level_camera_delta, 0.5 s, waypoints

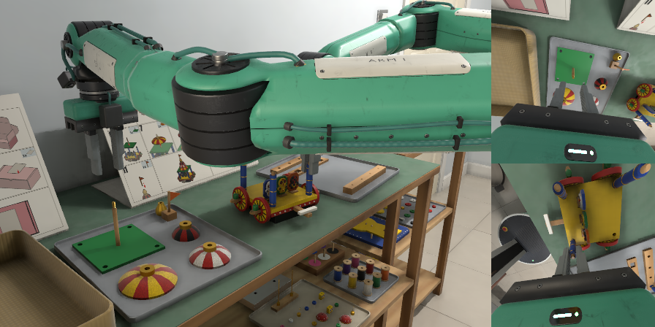R 139 332 913, 0 100 -1, -59 1 81, 13. L -245 266 747, 0 100 0, 74 0 68, 30. Base. Camera 436, 0 33 94, 100 0 0

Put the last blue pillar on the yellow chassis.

R500494500500500501516 L500500500 B500500500
